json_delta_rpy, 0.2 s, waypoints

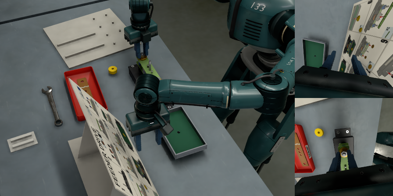R 391 -208 113, -1 0 -100, -100 -6 1, 20. L 578 222 158, 0 -1 -100, 100 -8 0, 50. Base. Camera 933 973 1128, -31 -65 -69, -90 44 -2

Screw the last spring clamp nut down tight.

{"right": {"rotation": {"roll": 0.0, "pitch": 0.0, "yaw": -0.5}, "grip": 0.28}, "left": {"position": {"x": 0.2, "y": 0.1, "z": 0.0}}, "base": {"forward": -0.1, "left": 0.0, "turn_left": 0.0}}
